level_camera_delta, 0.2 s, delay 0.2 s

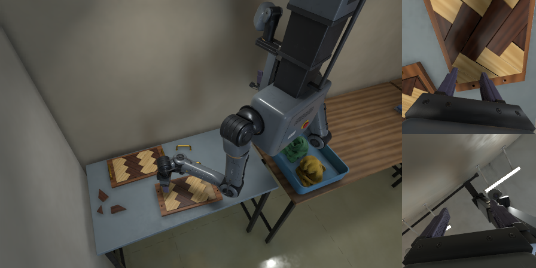R 370 748 1132, -21 -98 4, -69 12 -72, 94. L -144 1251 711, 0 100 0, -8 0 -100, 52. Camera 1305, 3 75 66, 100 -4 0

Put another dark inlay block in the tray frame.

R500500500500500500500 L417500462500482501500
